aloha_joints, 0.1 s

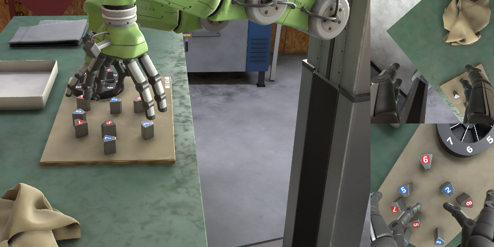R joints -3 -3 47 62 127 129 -69, 528 -199 97, 4 -11 -99, -91 -41 1, 126, tips 18 -98 131, 18 104 128, -18 31 147, -18 -31 147. L joints 12 13 84 18 116 153 -127, 564 300 301, 0 0 -100, 64 -77 0, 126, tips 18 74 147, 18 -74 147, -18 -74 147, -18 74 147. Torso joints 842. Base. Camera 737 1213 739, -27 -84 -47, -95 30 1
[0.210, 0.222, 1.461, 0.318, 2.021, 2.666, -2.212, 1.00, 0.018, 0.074, 0.147, 0.018, -0.074, 0.147, -0.018, -0.074, 0.147, -0.018, 0.074, 0.147, -0.057, -0.057, 0.816, 1.076, 2.219, 2.256, -1.209, 1.00, 0.018, -0.098, 0.131, 0.018, 0.104, 0.128, -0.018, 0.031, 0.147, -0.018, -0.031, 0.147, 0.842, 0.000, 0.000, 0.000]

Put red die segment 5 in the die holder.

[0.210, 0.222, 1.462, 0.318, 2.022, 2.667, -2.213, 1.00, 0.018, 0.074, 0.147, 0.018, -0.074, 0.147, -0.018, -0.074, 0.147, -0.018, 0.074, 0.147, -0.183, 0.028, 0.758, 1.033, 2.230, 2.247, -1.076, 1.00, 0.018, -0.098, 0.131, 0.018, 0.104, 0.129, -0.018, 0.031, 0.147, -0.018, -0.032, 0.146, 0.842, 0.000, 0.000, 0.000]
